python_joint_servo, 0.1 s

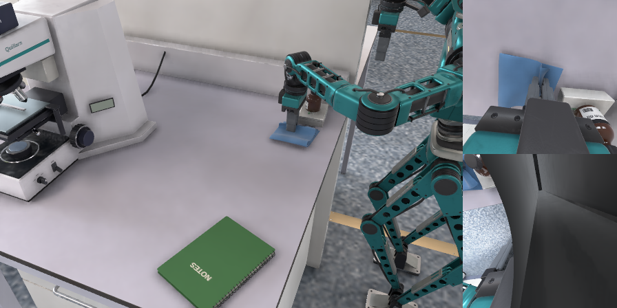R joints 117 5 -79 103 -61 96 -78, 278 55 209, 0 0 -100, 0 -100 0, 94. L joints 84 53 -84 94 86 -91 40, 483 277 16, 0 0 -100, -3 -100 0, 8. Torso joints 170. Camera 241 1327 716, 31 -73 -60, -92 -39 -1
right.servo_j([2.039, 0.093, -1.386, 1.796, -1.063, 1.670, -1.368])
right.gripper.move(0.094)
left.servo_j([1.460, 0.924, -1.461, 1.648, 1.505, -1.594, 0.692])
left.gripper.move(0.008)
torso.move(0.170)

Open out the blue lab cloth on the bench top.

right.servo_j([2.039, 0.093, -1.386, 1.797, -1.063, 1.670, -1.367])
left.servo_j([1.501, 0.938, -1.481, 1.647, 1.532, -1.603, 0.681])
left.gripper.move(0.005)
